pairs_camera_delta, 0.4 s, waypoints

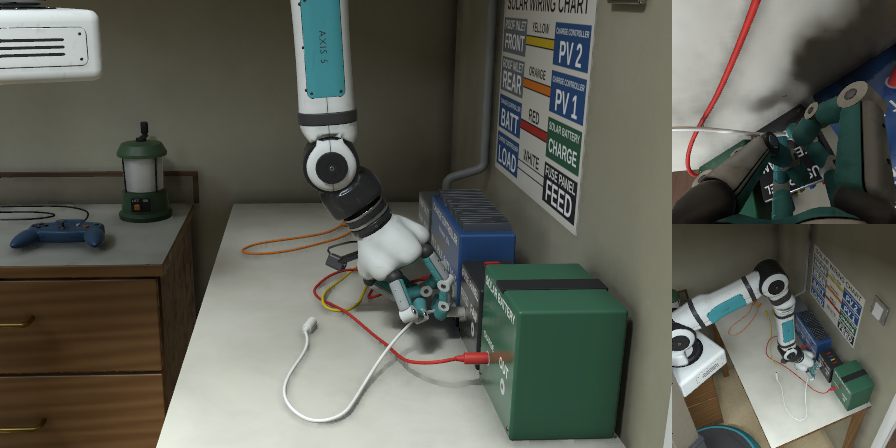R 134 119 1064, 56 79 26, 83 -55 -12, 17, tips 0 28 100, 26 -8 108, 9 6 143, -10 5 143, -25 -8 109. Base. Camera 456, 0 -96 -28

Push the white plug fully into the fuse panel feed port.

position x=-4 y=+1 z=+0 rotation rx=+0.0 ry=+0.2 rz=-0.8 grip=+15 thumb thumb_x=+0 thumb_y=+0 thumb_z=+0 index index_x=+0 index_y=+0 index_z=+0 middle middle_x=-4 middle_y=+16 middle_z=+6 ring ring_x=+4 ring_y=+16 ring_z=+6 little little_x=+1 little_y=+0 little_z=+0 | base forward=+0 left=+0 turn_left=+0.0
